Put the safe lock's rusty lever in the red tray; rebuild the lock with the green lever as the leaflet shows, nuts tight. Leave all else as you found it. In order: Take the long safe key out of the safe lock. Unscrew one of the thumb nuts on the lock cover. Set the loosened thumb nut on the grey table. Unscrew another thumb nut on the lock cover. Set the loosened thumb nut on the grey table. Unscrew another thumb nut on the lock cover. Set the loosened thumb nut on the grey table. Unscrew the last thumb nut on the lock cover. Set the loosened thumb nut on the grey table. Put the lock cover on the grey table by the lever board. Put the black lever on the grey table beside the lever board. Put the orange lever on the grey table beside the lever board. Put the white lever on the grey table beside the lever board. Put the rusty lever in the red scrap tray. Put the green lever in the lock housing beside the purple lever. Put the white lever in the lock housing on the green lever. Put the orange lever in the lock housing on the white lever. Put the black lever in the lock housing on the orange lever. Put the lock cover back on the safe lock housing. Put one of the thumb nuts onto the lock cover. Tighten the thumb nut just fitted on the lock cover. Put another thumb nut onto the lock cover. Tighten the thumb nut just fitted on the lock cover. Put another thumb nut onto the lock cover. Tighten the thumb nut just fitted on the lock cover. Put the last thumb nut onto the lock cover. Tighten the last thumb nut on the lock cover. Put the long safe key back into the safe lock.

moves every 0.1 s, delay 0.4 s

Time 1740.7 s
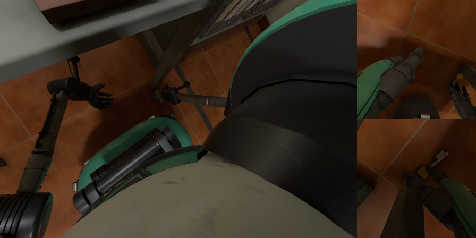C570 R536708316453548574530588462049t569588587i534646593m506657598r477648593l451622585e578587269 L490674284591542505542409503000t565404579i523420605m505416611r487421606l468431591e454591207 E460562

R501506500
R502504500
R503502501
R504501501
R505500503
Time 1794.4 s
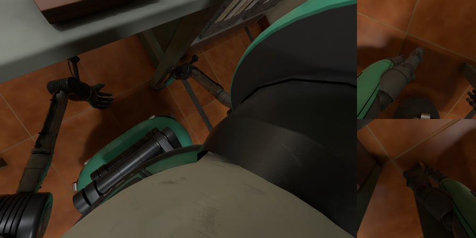C570 R538692327427550546531585458049t569587587i534645595m507657598r477647595l451623583e584585260 L490674285591542505542409503000t565404579i523420605m505416611r487421606l468431591e454591207 E460562

hold
R501500499
R502500497
R504499494
R505499491
R507499488
R509499486
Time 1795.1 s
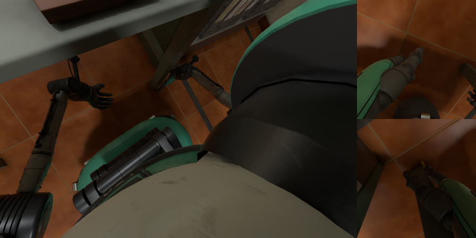C570 R539692327426548547530586459048t569587587i534645595m506657598r477647595l451623583e584585259 L490674284591542505542409503000t565404579i523420605m505416611r487421606l468431591e454591207 E460562

R511503485500502500500
R511507485500505498500
R513511485499507497500
R514512484499508497500
R515513482499508497500
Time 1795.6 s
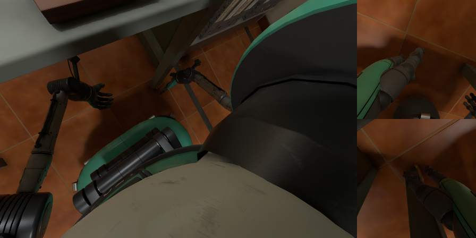C570 R542692321426549547530586458048t569587587i534645595m506657598r477647595l451623583e587583255 L490674284591542505542409503000t565404579i523420605m505416611r487421606l468431591e454591207 E460562

R516514480499508496500
R516514480499508496500
R515512482499508496500
R513511483499507497500
R511510485499506497500
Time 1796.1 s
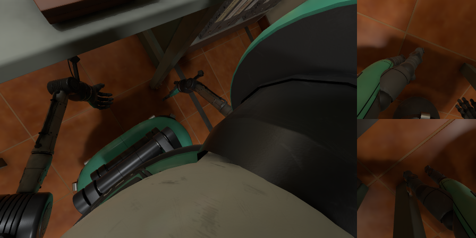C570 R550698313435553555529584453048t569587587i534645595m506657598r477647595l451623583e586584249 L490674284591542505542409503000t565404579i523420605m505416611r487421606l468431591e454591207 E460562

R506506491
R502502497500502499500
hold
hold
Ri500501499
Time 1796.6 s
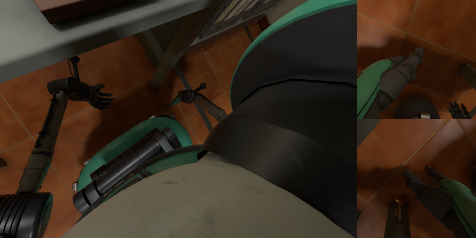C570 R557704304446557562527581449048t569587587i534645595m506657598r477647595l451623583e583584245 L490674284591542505542409503000t565404579i523420605m505416611r487421606l468431591e454591207 E460562

Rt504491506i498496505m500498502
Rt503461524i493484516m499489511r502495505l501500501
Rt480429536i489472524m499469522r505486514l506495507
Rt449417529i490472521m498463520r508472521l513489514
Rt452439513m499465512r508469517l515488514
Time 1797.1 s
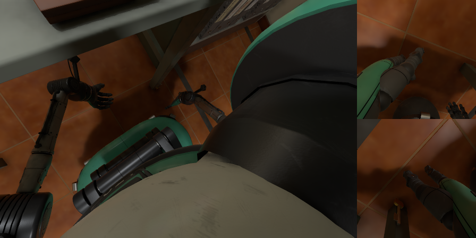C570 R557705304447557562527581448049t569586588i534644595m506656600r477647595l451623583e583584244 L490674284591542505542409503000t565404579i523420605m505416611r487421606l468431591e454591207 E460562

Rt465466499i497486506l513488511
Ri499493503m500491501r502489503l508492506
Rt492495498m500497500
Rt497504501i500497501m500496500r500496500l502496503
R500500501499502500500t498507501i500495501m500491500r500491500l501493504
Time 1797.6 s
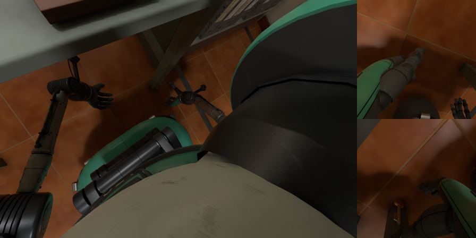C570 R557705304447557562527581449096t523492625i522608623m504609626r487610621l467609599e583584244 L490674284591542505542409503000t565404579i523420605m505416611r487421606l468431591e454591207 E460562

R499501501498503499500t499511501i500493501m500489500r500487500l501491505
R498502502497504499500t500513500i500490500m500489500r500487500l501490505
R498502502496506499500t500511500i500489500m500489500r500487500l501490504
R499502503496506499500t500511500i500490500m500489500r500487500l500490502
R498503502496506499500t500513500i500489500m500488500r500488500l500489501
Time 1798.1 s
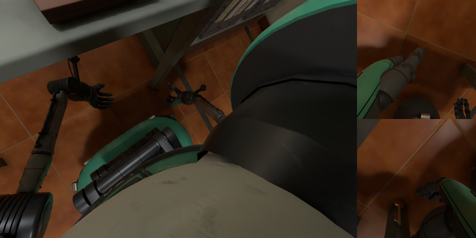C570 R557705304449559563526580447088t515496624i521599626m504598626r488598621l472599605e582585244 L490674284591542505542409503000t565404579i523420605m505416611r487421606l468431591e454591207 E460562

R498503502496506499500t500512500i500489500m500488500r500488500l500488500
R497502502497506499500t500510500i500490500m500488500r500488500l500488500
R497502502497505499500t500509500i500488500m500487500r500488500l500488500e496502503
R498502501497504499500t500509500i500487500m500494500r500495500l500495500
R500501501498503500500t500504500i500493500m500494500r500496500l500496500
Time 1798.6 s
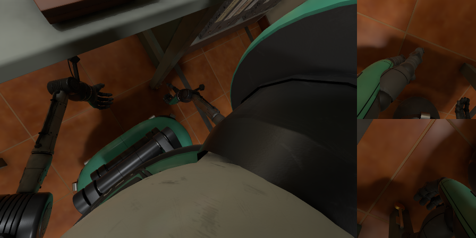C570 R557707306456564563522576439051t515515625i521581626m504580626r488578621l473581609e578586245 L490674284591542505542409503000t565404579i523420605m505416611r487421606l468431591e454591207 E460562

Rt500504500i500496500
R500500501500500500500t500502499i500497499m500498499l500498500
Rt501511497i500493498m500496498
Rt500502500i500498500m500499500
R499501503t501507499i500497500m500497500
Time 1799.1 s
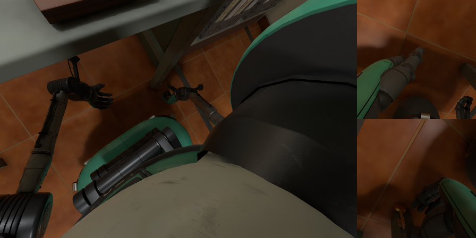C570 R556708306461567563518573434027t515525625i521567626m504567626r488567621l472569609e577587246 L490674284591542505542409503000t565404579i523420605m505416611r487421606l468431591e454591207 E460562

R498502506t499496502i500503501m500501501
R496504508t500497501i500503500
R495506509
R494508510t500498500
R494508510
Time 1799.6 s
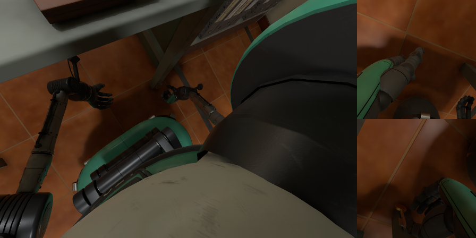C570 R556708308461567563519573434016t516532624i521563625m504564625r488566621l472569609e576588247 L490674284591542505542409503000t565404579i523420605m505416611r487421606l468431591e454591207 E460562

R494507509
R495506508
R495505506
R496504505
R497504503
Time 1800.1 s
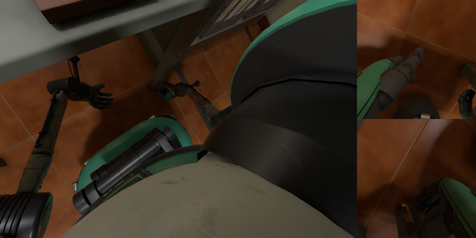C570 R553712313461567563518573435023t515528624i521566625m504565626r488566621l472569609e571590254 L490674284591542505542409503000t565404579i523420605m505416611r487421606l468431591e454591207 E460562

R498503502
hold
hold
R500500500
hold
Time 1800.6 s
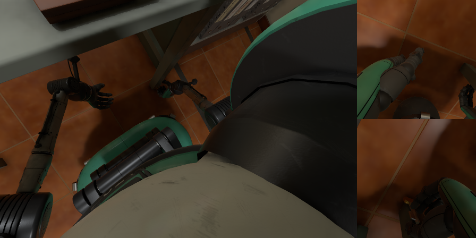C570 R551715315461567563518573434023t515528624i521566625m504565626r488566621l472569609e568591259 L490674284591542505542409503000t565404579i523420605m505416611r487421606l468431591e454591207 E460562

R500500500
hold
R500501500
R499502500
R499503500
R499504500
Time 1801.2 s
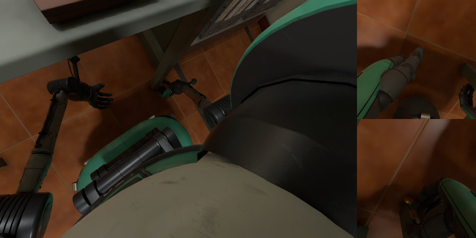C570 R551715315461567563518573434023t515528624i521566625m504565626r488566621l472569609e567591259 L490674284591542505542409503000t565404579i523420605m505416611r487421606l468431591e454591207 E460562

R499505500
R500504500
R500503500
R501503499
hold
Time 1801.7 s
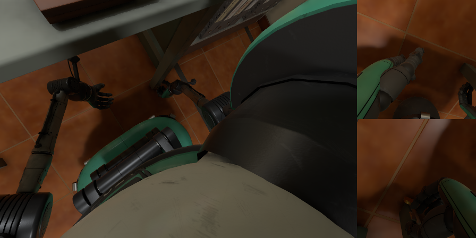C570 R550717315461567563519573434023t515528624i521566625m504565626r488566621l472569609e565591262 L490674284591542505542409503000t565404579i523420605m505416611r487421606l468431591e454591207 E460562

R500501500
hold
hold
R500500500
hold
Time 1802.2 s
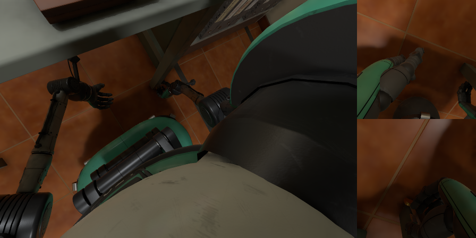C570 R550718315461567563519573434023t515528624i521566625m504565626r488566621l472569609e564591264 L490674284591542505542409503000t565404579i523420605m505416611r487421606l468431591e454591207 E460562

hold
R500500499
R501500498
R501500497
R501499497
R500499497
